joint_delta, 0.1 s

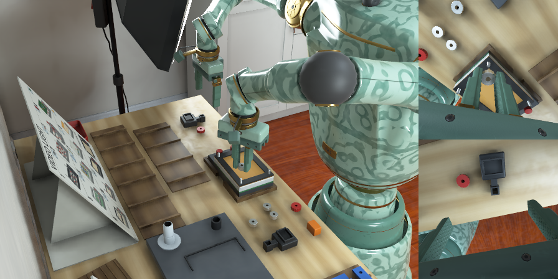R joints 31 90 -31 137 110 -98 -104, 343 -365 103, 1 -1 -100, 3 -100 1, 108. L joints 121 5 -119 106 122 -71 147, 412 -10 105, 0 1 -100, 57 -82 0, 18. Torso joints 237. Base. Camera 869 811 825, -34 -75 -57, -91 42 -1

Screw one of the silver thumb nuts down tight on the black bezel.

L498498493498496509521492 B500500500
